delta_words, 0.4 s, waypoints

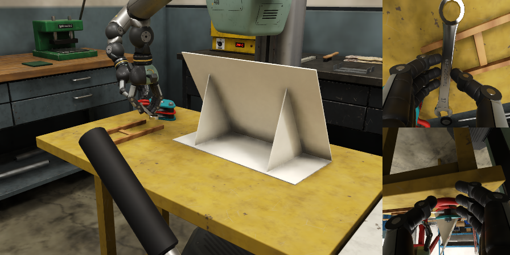R -215 366 1461, 44 73 -52, 77 -1 64, 28, tips 0 -23 144, 23 22 146, 0 22 146, -23 22 146. L -148 333 1176, 2 100 1, -92 2 -40, 13, tips 0 15 144, 23 -15 146, 0 -16 146, -23 -16 146. Base. Camera 1263, 0 32 95, 100 0 0

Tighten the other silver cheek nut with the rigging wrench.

R up 1 open 1t500500500i500499500m500500500r500500500 L right 42 up 5 near 17 tipaway 1 cw 26 tipright 2 close 13t500490496i500506498m500506498r500506498 B500500500
